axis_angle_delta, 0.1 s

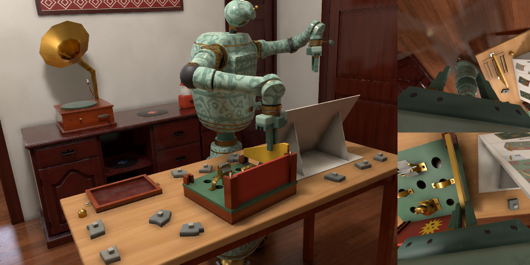R 444 -493 153, 0 1 -100, 38 93 1, 9. L 390 322 323, 0 0 -100, 37 -93 0, 62. Base. Camera 835 -1567 555, -52 81 -29, 85 52 -6

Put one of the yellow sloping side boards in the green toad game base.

right position: -0.1 0.0 -0.5; gripper: 0.0
left position: 0.0 0.0 0.0
base: 0.0 0.0 0.0
